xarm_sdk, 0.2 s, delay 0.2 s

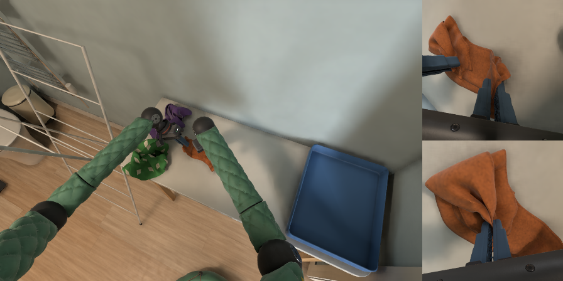R 744 236 33, 2 3 -100, -84 55 0, 4. L 727 345 47, 7 -56 -83, -10 82 -56, 7. Base. Camera 368 -44 953, 41 27 -87, 43 -90 -8
right.set_servo_cartesian([744.4, 236.1, 33.4, -179.9, 2.2, -123.3])
right.set_gripper_position(34)
left.set_servo_cartesian([726.8, 345.4, 46.8, -145.7, 0.0, -173.2])
left.set_gripper_position(54)
base.move(0.0, 0.0, 0.0)

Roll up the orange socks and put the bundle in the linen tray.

right.set_servo_cartesian([742.9, 240.5, 31.5, -180.1, 0.0, -119.9])
right.set_gripper_position(0)
left.set_servo_cartesian([726.4, 345.4, 47.1, -145.7, 0.0, -173.2])
